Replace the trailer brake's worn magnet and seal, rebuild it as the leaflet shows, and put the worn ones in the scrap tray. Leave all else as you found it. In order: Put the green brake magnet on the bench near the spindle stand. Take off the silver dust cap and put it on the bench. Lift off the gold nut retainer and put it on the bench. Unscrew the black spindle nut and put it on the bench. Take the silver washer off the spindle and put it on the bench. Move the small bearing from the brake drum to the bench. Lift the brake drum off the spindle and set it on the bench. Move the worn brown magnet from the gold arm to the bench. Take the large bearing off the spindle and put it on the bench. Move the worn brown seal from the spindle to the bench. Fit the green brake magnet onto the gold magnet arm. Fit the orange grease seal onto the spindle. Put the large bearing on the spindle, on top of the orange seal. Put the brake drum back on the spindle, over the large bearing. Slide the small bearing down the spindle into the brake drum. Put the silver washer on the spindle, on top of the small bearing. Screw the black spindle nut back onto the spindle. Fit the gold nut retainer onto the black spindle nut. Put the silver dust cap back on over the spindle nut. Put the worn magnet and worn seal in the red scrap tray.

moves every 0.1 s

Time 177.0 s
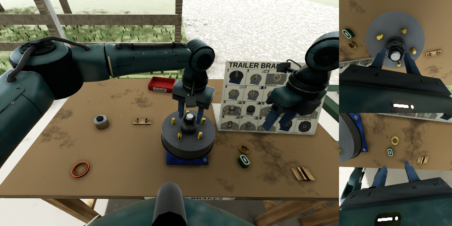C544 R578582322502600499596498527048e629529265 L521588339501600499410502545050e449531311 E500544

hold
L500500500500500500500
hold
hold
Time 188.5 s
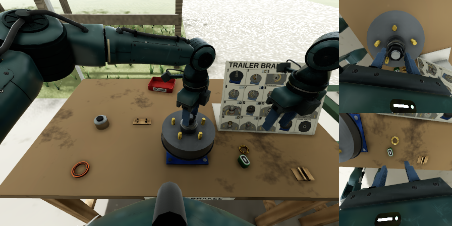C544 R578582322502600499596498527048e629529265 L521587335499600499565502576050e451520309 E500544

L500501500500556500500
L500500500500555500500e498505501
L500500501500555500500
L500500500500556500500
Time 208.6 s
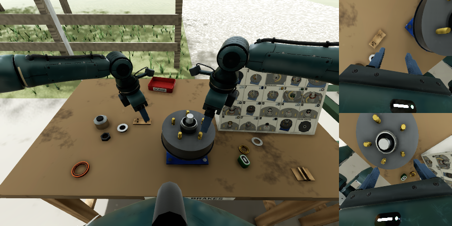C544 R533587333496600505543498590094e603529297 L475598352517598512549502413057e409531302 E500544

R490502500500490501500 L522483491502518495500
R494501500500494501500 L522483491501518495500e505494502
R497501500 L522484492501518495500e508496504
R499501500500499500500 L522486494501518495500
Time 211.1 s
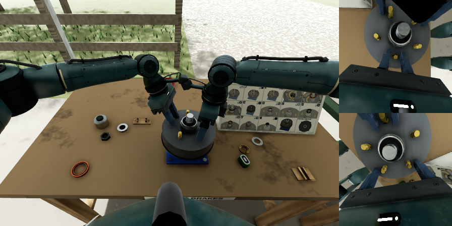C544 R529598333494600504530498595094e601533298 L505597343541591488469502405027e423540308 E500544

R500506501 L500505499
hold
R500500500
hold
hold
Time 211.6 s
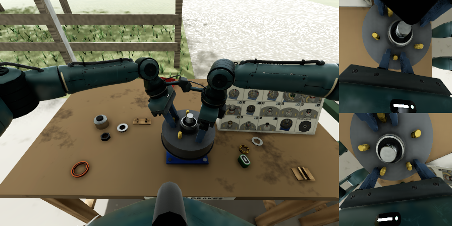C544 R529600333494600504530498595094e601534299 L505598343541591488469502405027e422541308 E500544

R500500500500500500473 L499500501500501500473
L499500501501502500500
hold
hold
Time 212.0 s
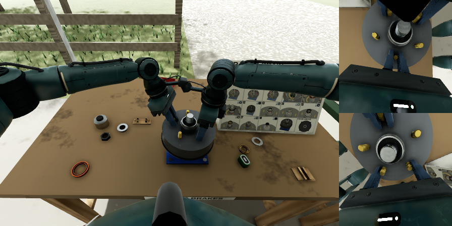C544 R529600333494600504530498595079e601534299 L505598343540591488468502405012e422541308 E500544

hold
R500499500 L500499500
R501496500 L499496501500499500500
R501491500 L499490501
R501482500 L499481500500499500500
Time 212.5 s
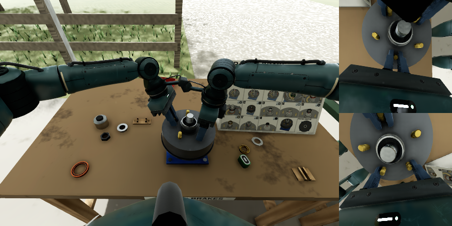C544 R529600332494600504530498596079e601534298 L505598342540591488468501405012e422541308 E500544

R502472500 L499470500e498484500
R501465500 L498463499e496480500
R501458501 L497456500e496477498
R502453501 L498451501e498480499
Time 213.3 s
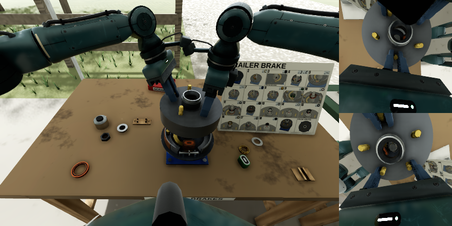C544 R528570333493600503529499596079e599520297 L504568342540591488468501405012e422526307 E500544

R462480492 L459478490e465493486
R450493488 L448491486e455500480
R446499487 L446497486500500499500e455503477
R447505488 L447504485e456507474
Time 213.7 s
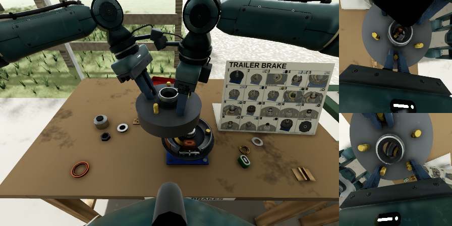C544 R508568329494600503529499596079e585517303 L484566338540591488469501405012e405526299 E500544

R448511488 L449511485e459510472
R451519489 L452520487e464512472
R455526489 L457527488e469516473
R461532490 L463533489e475518476
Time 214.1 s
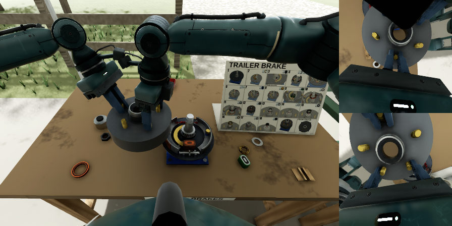C544 R488578324494600503529498596079e567521308 L464576333540591489469502405012e389532288 E500544

R466537491 L468537490e480516479
R472541493 L474541491e485514481
R477544494 L480542493e490516486
R482542496 L486541496e495515492
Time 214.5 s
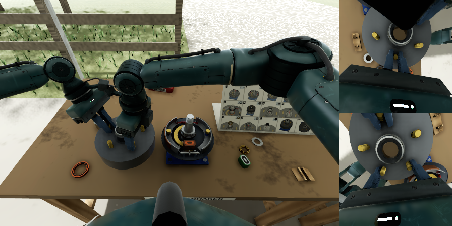C544 R475598321494600504529498596079e554531310 L451596330540591489469502405012e382540279 E500544

R486539497 L490539497e499514497
R492532499 L495533497e501511500
R497524500 L499525497e502510501
R500514500 L502516497e503507503
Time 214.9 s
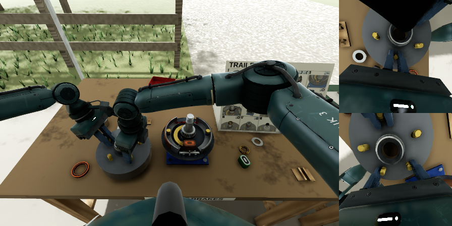C544 R471615320494600504529498596079e549540309 L447612330540591489469502405012e382545278 E500544

R501507500 L502509498e502504502
R501503501 L501505499e502503502
R500501501 L500503499e502503502
R501501501 L501501498e501502501
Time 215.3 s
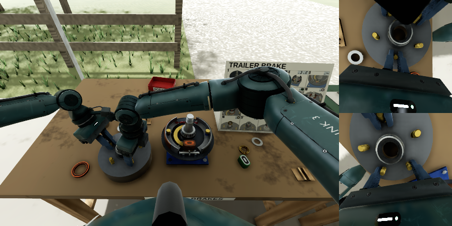C544 R471619321494600504529498596079e548542310 L447617330541590488469502405012e383547279 E500544

Le500500500
hold
hold
R502504501500502500514 L502503498500500500514
R502504501500503500513 L502503498500500500513
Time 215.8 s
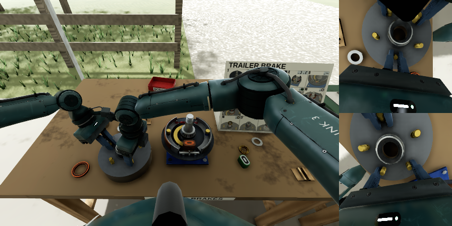C544 R471619321494600504529498596079e548542310 L447617330541590489469502405015e382547279 E500544

hold
R500500499 L500500500
R500493499500499500500 L500493500
R501484499500498500500 L500484501
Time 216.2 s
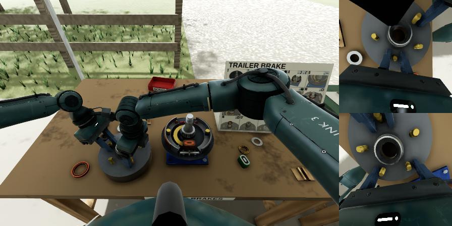C544 R471619321494600504531498595092e548542310 L447616330541590489469502405025e382547279 E500544

R502472499 L499472502
R504464498500502500500 L499464503500498501500
R511464500501508501500 L499465505501492504500e496483497
R518469501501514501500 L497473506501487506500e497482498
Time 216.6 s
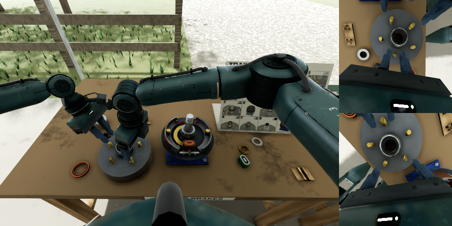C544 R472607321494600505533498594092e552535311 L447605331540591490472502404025e381542278 E500544

R522475502500517501500 L495481506501484507500e498488498
R522481502500518501500 L493486505500483507500e497493496
R523484502501518502500 L493488505500483507500e499493499
R523485502501518502500 L494488505500483507500e499492500
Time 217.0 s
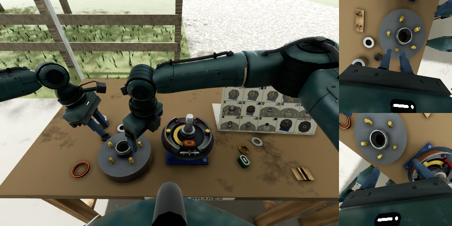C544 R483596322493599508558498581092e563529310 L444596333530595501499502400025e380537277 E500544

R523485502501518501500 L495488505500483507500e502491502
R523484501501518501500 L494487506499484507500
R524485501501518501500e522485494 L494488506499484507500
R524485501501518501500e520487494 L494488505498483507500
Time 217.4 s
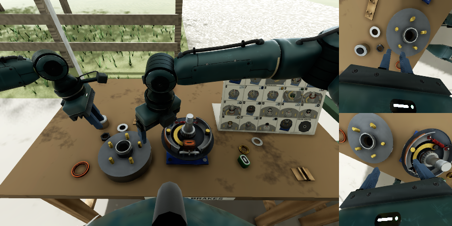C544 R493589323493599512578498562092e573523308 L441590335519598507523502403025e381533278 E500544

R524487501501518500500e520490494 L493488504497483506500
R524488502501518500500e521490493 L492487504498483506500
R524490502501518500500 L493487504497483507500
R523492502501518501500 L494487504496484507500
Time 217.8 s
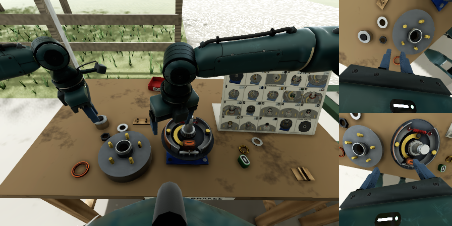C544 R502584324496599515591498542092e582519305 L439585335509599507545502411025e383530281 E500544

R523494502502518501500 L495488504496485506500
R523496502502517500500 L496490502497486505500
R522497502501516500500 L497493501498490503500
R520497501501515500500 L498495501498494502500
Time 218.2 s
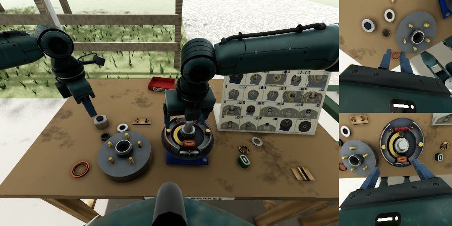C544 R513582325500598518599498513092e589518302 L437580336500600502564502423025e385527284 E500544

R515498500501511500500 L499498501499497501500
R509499500501506500500
R504500500500503499500
R502501500
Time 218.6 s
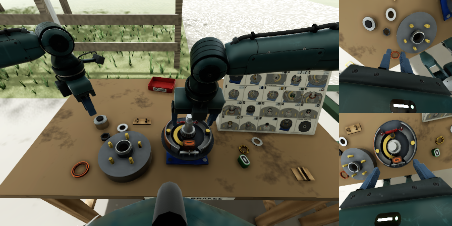C544 R518581325502598519600498502092e592517301 L437579337499600501566502425025e386527284 E500544

R501501501500501500500
R500500500
hold
hold
hold
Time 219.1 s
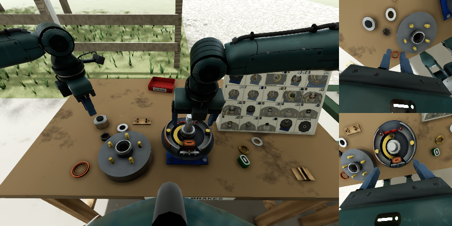C544 R518581325502598519600498501092e593517301 L437579336499600501566502425025e386527284 E500544

R500507500500500500466
R500515501e498504502
R500525500e499508503
R500533500
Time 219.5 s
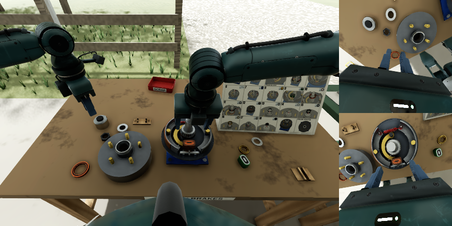C544 R518586325502598519600498501073e592519301 L437579336499600501566502425025e386527284 E500544

R500538500
R500537501
R500532501
R500526501
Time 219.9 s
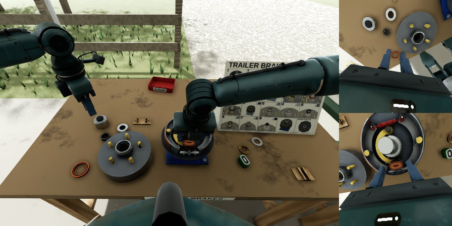C544 R518602325502598519600498501058e590528304 L437579336499600501566502425025e386527284 E500544

R500518500
R500511499
R499505499e497499501
hold
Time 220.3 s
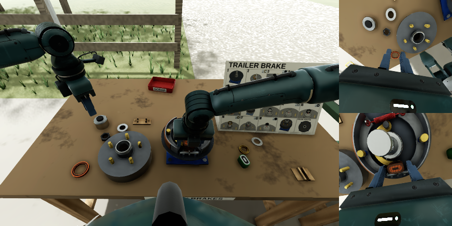C544 R518609325502598519600498501058e589531304 L437579336499600501566502425025e386527284 E500544

hold
hold
hold
R500500500500501500472
R500500500500502500500
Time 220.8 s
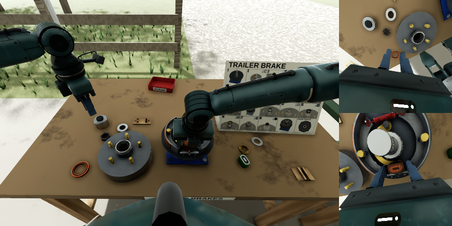C544 R518609325502598519600498500052e589530304 L437579336499600501566502425025e386527284 E500544

hold
hold
hold
hold
R500495500500499500500
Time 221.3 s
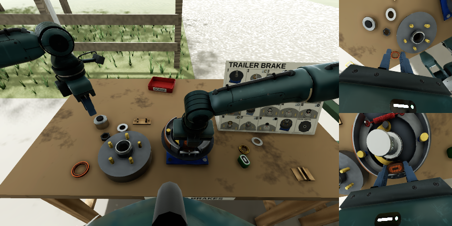C544 R518609325503598519600498499041e589530304 L437579336499600501566502425025e386527284 E500544

R500489500500498500500
R501479501
R501471500
R500463497
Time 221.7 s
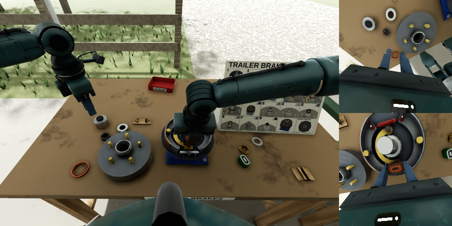C544 R518600325502598519600498501041e591526303 L437579336499600501566502425025e386527284 E500544

R503460494
R515463500500498500500e517480487
R528470509500495500500
R539485517500494500500
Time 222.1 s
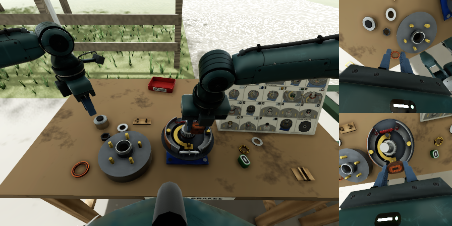C544 R525585326501598520600498504041e598519298 L437579337499600501566502425025e386527284 E500544

R544499521500493500500
R544512523500493500500
R542519524500493499500e525513482
R541524524500494499500e519512485
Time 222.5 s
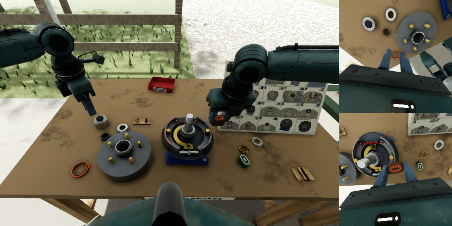C544 R543589335499598519599498515041e612524289 L437579336499600501566502425025e386527284 E500544

R540527522500494500500
R536532519500494500500
R531536516500495500500
R524541514501496499500
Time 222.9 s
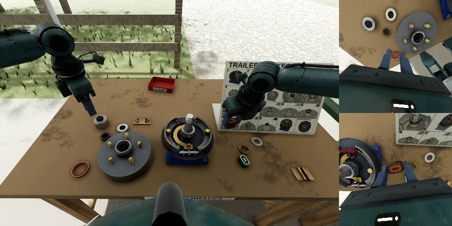C544 R559603344497598518597498523041e617531284 L437579336499600501566502425025e386527284 E500544

R518543511501497499500e500515501
R512541507500498500500
R507537504
R503532501500499500500
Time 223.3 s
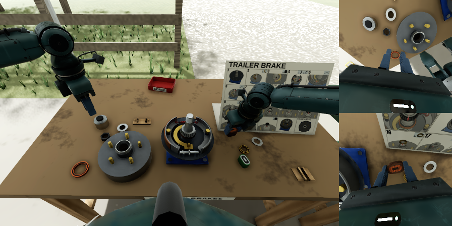C544 R565620347497598519596498526041e617538285 L437579336499600501566502425025e386527284 E500544

R501525500
R500516500
R500509500
hold
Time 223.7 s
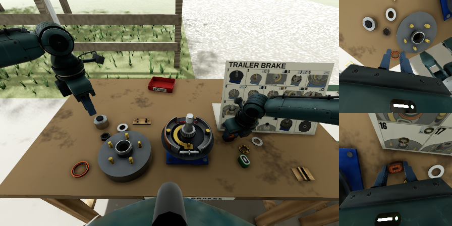C544 R565628347497598519596498527041e615542286 L437579337499600501566502425025e386527284 E500544

hold
R500502499500500500500 L500500500
hold
hold
R500502499500501500527
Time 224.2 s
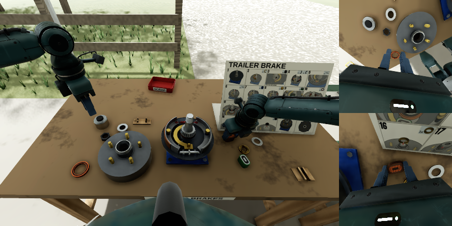C544 R565628347497598519596498527041e616542286 L437579336499600501566502425025e386527284 E500544

R500502499500502500500
hold
R500498500
R500491500500499500500
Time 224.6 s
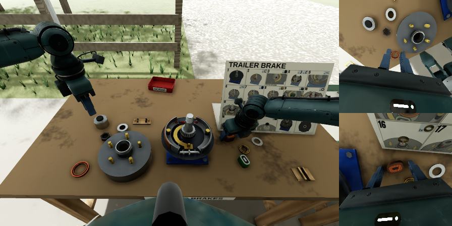C544 R565628347497598519597498526068e616542286 L437579336499600501566502425025e386527284 E500544

R499482500
R495470497499499500500e503484498
R490459495e502480498
R484453495498500499500e499479501 Le500499500
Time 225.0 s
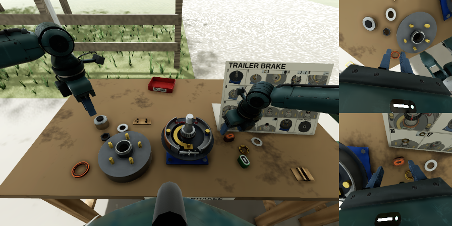C544 R563617346497598519596498527068e617536285 L437579336499600501566502425025e386527284 E500544

R480452495497500499500e494478505
R475454495496500499500
R470457494496500499500
R464462494495500499500
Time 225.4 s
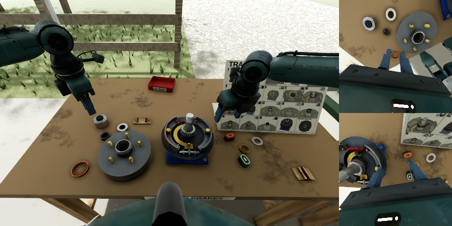C544 R550594343499599513596498527068e613527288 L437578336499600501566502425025e386527284 E500544

R460467494494500499500
R456473493494500498500
R453479491494500498500e464484522
R453485492494500499500
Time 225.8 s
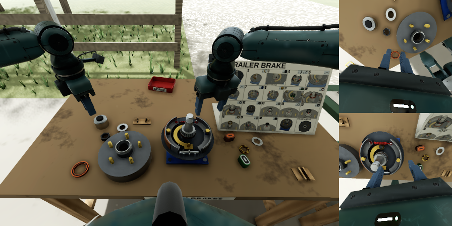C544 R531583340501600504596498527068e599521298 L437579336499600501566502425025e386527284 E500544

R456491493495500499500
R468497495496500499500
R482499497
R491500498499500500500
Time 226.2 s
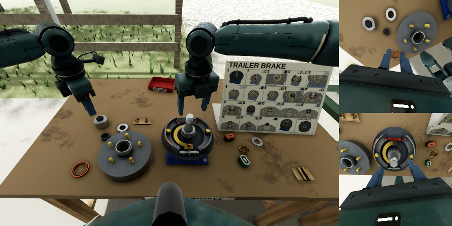C544 R519582338503600500596498527068e587519303 L437579336499600501566502425025e386527284 E500544

R495500498
hold
R499500500
hold
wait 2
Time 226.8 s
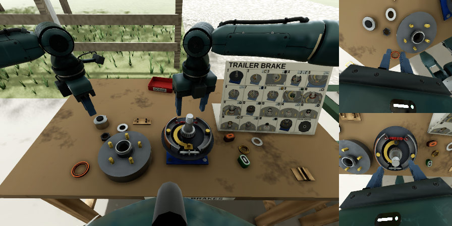C544 R518582338503600499596498527068e586519304 L437579336499600501566502425025e386527284 E500544

R501506500
R501513500
R501523500
R500531499e498511503
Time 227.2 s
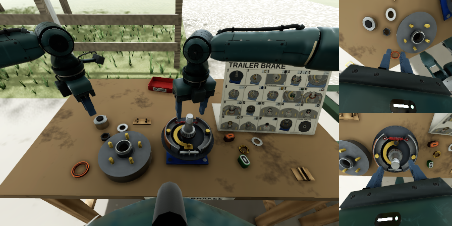C544 R518587338503600499596498527068e586522305 L437579336499600501566502425025e386527284 E500544

R499534499
R499533500
R500529500
R500523500
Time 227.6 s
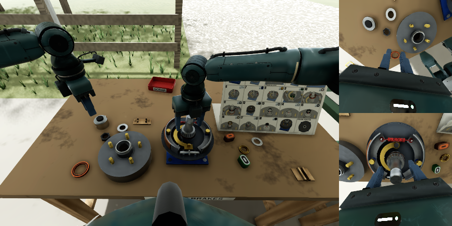C544 R518601337503600499596498527068e585528306 L437579336499600501566502425025e386527284 E500544

R500515501
R500510501
hold
hold
